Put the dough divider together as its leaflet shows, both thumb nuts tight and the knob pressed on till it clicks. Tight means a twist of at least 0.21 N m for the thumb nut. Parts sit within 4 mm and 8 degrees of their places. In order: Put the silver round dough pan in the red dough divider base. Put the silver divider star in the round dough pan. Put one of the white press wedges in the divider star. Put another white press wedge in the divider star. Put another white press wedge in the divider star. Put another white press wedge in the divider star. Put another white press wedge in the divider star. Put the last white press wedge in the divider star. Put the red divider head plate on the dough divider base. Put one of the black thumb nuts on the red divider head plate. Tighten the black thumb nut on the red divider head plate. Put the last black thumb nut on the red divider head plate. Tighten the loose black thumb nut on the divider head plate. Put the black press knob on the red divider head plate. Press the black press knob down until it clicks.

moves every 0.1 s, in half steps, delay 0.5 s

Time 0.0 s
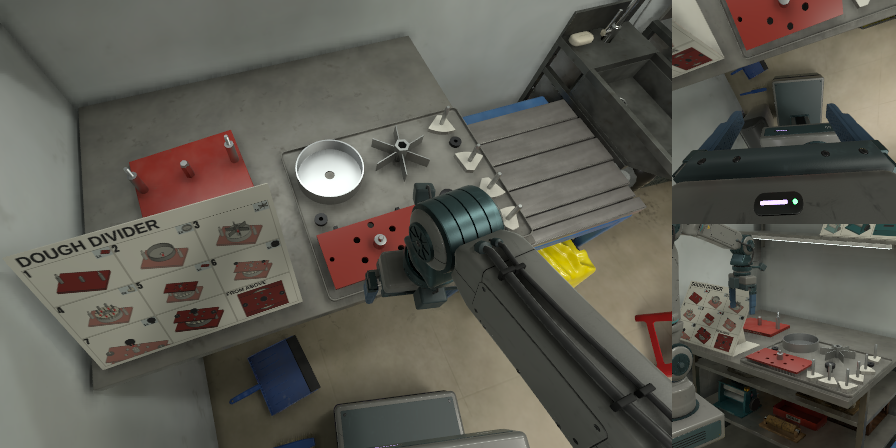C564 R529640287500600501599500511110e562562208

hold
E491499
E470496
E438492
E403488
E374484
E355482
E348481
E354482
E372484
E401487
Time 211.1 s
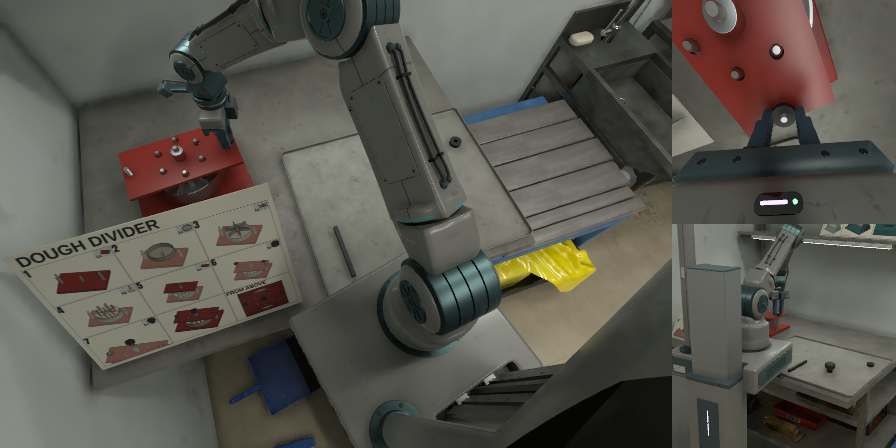C564 R439679390500600500497500600029e505573356

hold
hold
R502496501500508500500
R502496501500512500500
R500498500500512500500
R500498500500512500500
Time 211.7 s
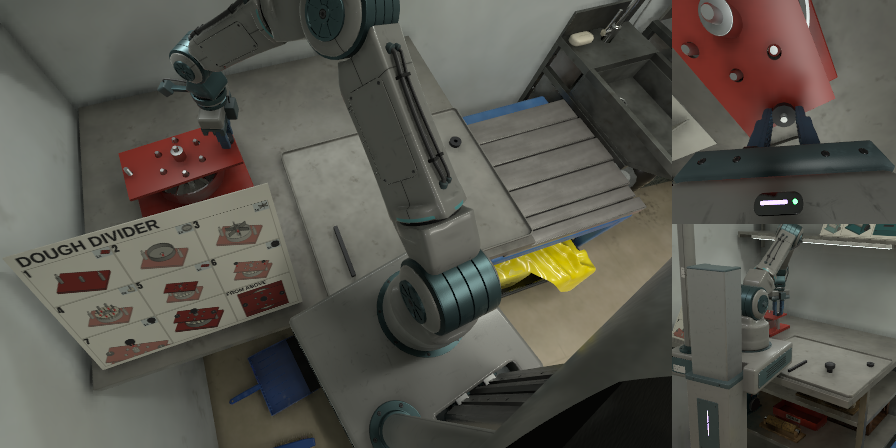C564 R439679390500600500502500600029e505573356

hold
hold
R500498500500510500500
R500498500500516500500
R502498501500518500500
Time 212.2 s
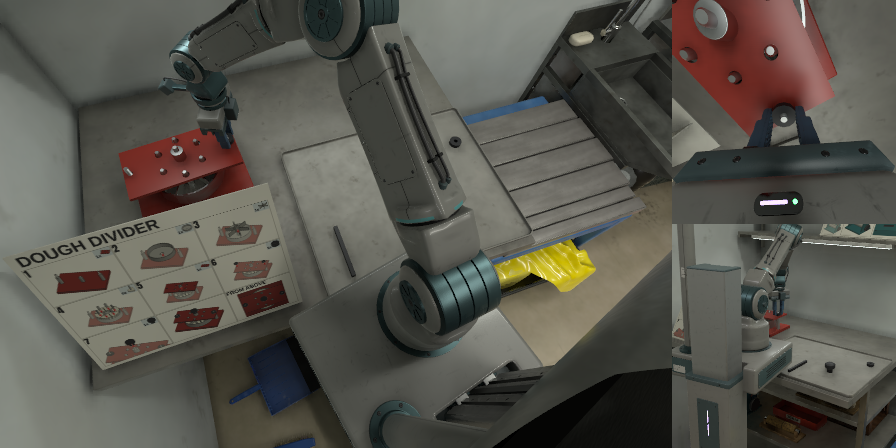C564 R439679390500600500506500600029e505573355

R502498501502518501500
hold
R502498501500506500500
hold
hold
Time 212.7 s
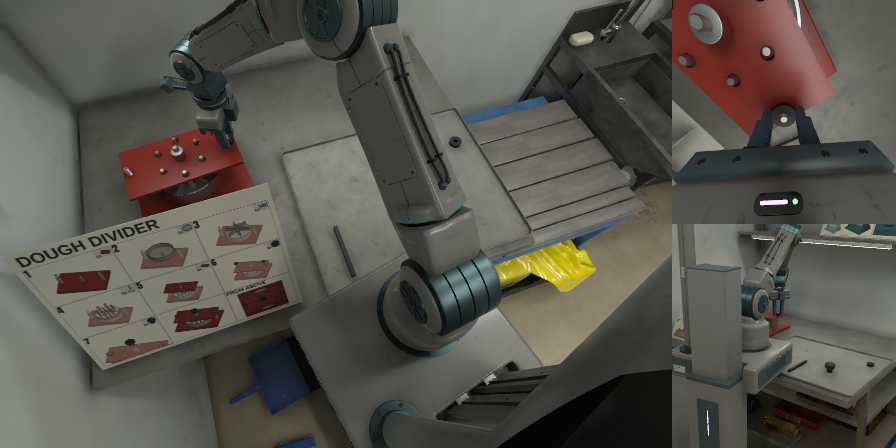C564 R439679390500600500514500599029e504573355

R500498500500502500516
hold
R500498500
R500498500
hold
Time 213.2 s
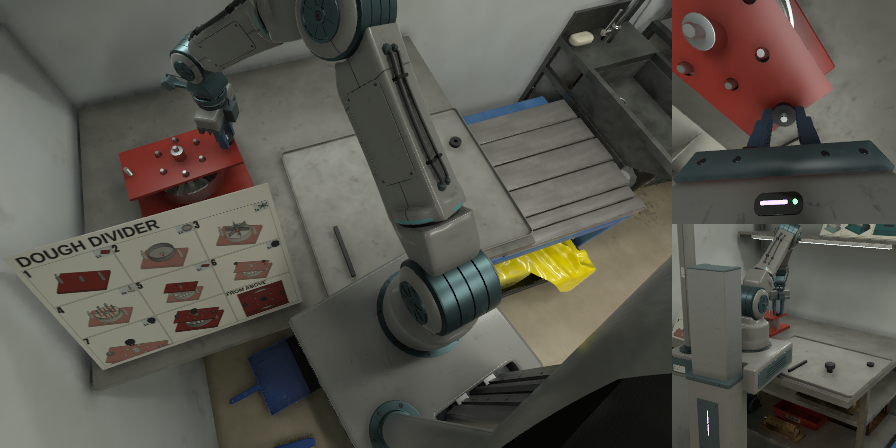C564 R439679390500600500519500598030e504572354

hold
hold
hold
hold
hold
R498502499
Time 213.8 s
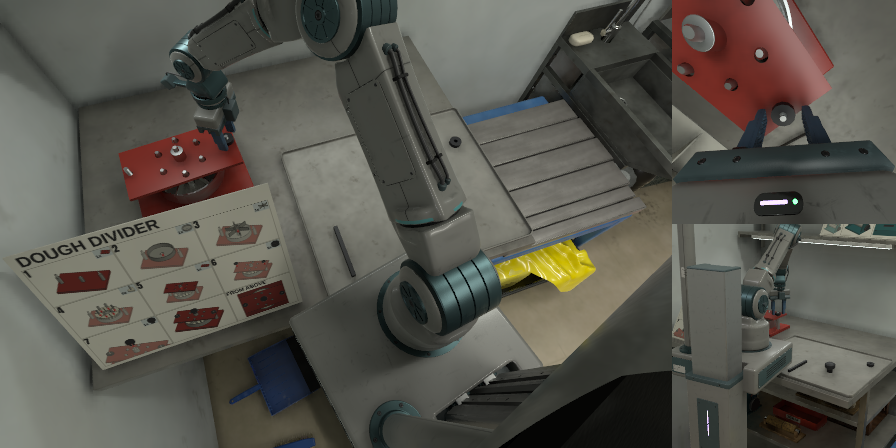C564 R439678390500600500520500598046e504572354

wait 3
R500484500
R502466501
R508448503
R524444505500502500500
R557462507500506500500
R590486509500506500500e562462494
R606504511500508500500e568466498
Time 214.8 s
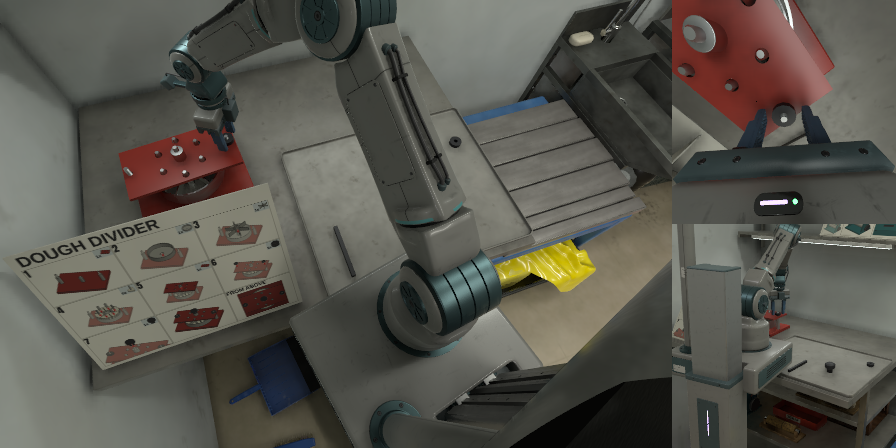C564 R439677390500600500520500598046e505571354

R608510512500508500500e565472496
R605510513498508499500e559474491
R606510511498508499500
R608508512500508500500
R608510512500508500500
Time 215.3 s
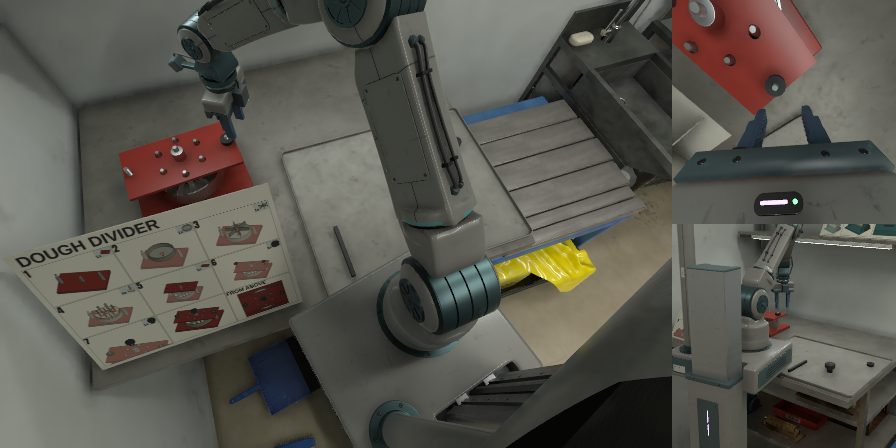C564 R452668391500600501523499597046e517562351

R607508514500508500500
R608506515500508500500
R609506514500508500500
R609508514498508499500
R608510512498508499500
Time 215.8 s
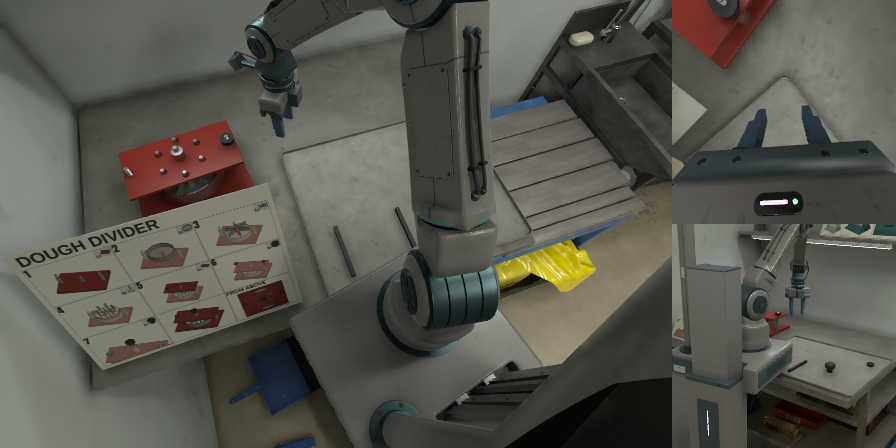C564 R479671394499600501530499595046e531556348

R605510513500508500500
R605508513500508500500
R608508512500508500500e555500493
R611508515500508500500e556504494
R614508514501508498500e556506494
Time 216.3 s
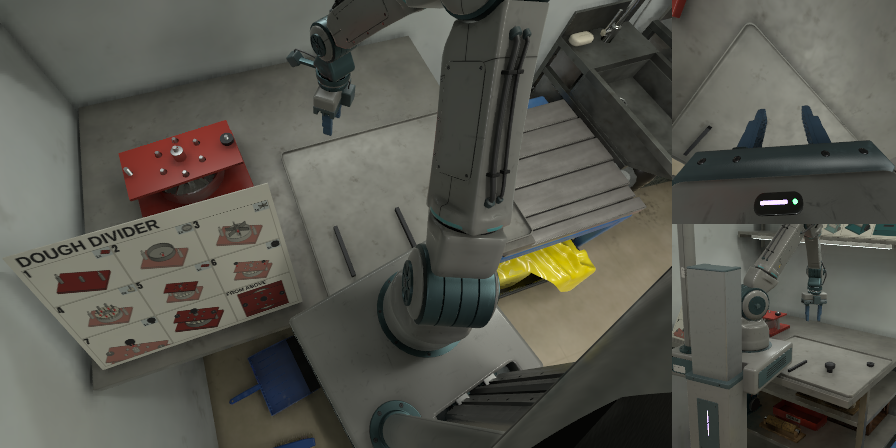C564 R507673397499600500537500593046e544553345

R614510514501508498500e552508496
R612514513500508500500
R611512515500508500500
R610506516500508500500
R608500515501508498500
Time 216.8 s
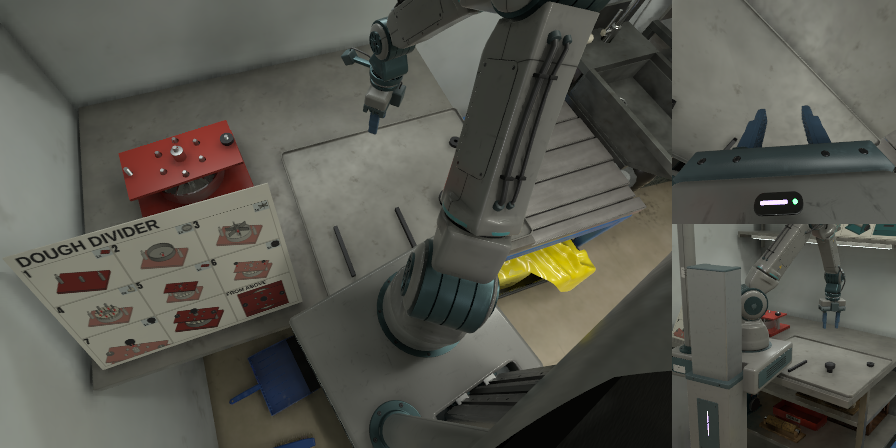C564 R531675400499600500542500591046e555553344

R603504509498508499500
R591514508498506499500
R574526510500506500500
R548536508
R528540506
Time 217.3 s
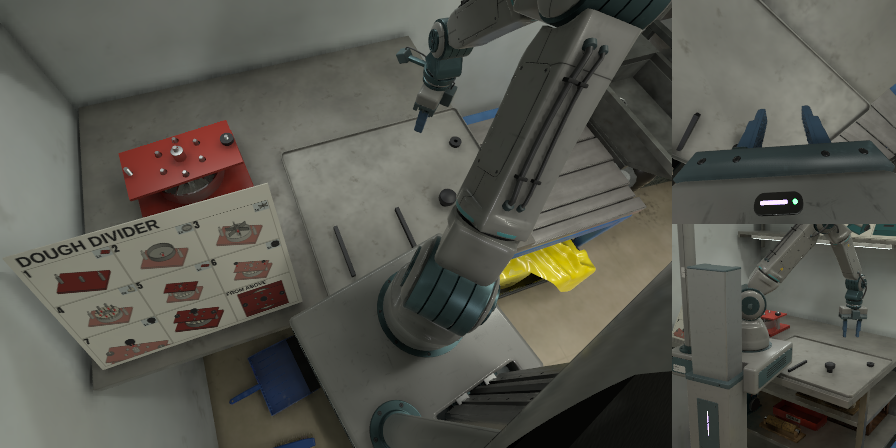C564 R560677404499600501549500587046e569555343

R513540502
R509540502
R507538500
R507538500
R506532502
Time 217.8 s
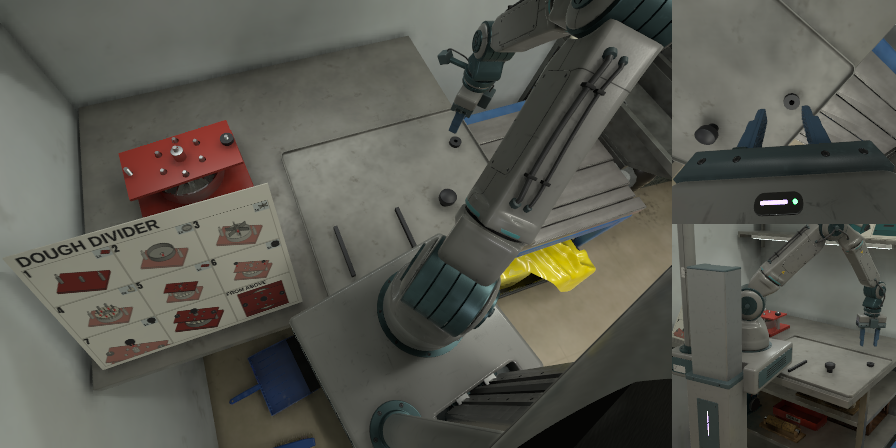C564 R581682406499600500553500585046e579561344

R506526502
R504518501
R503512500
hold
R500502500
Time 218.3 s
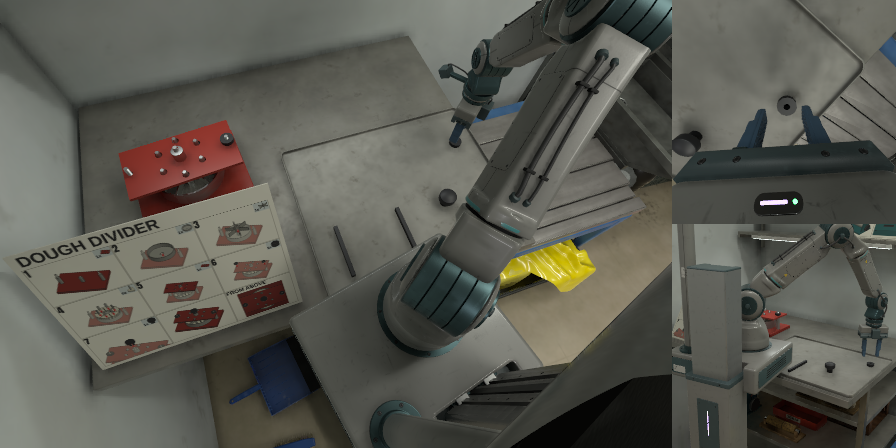C564 R584693406499600500553500585046e582568350

hold
hold
hold
R500502500
R500506500
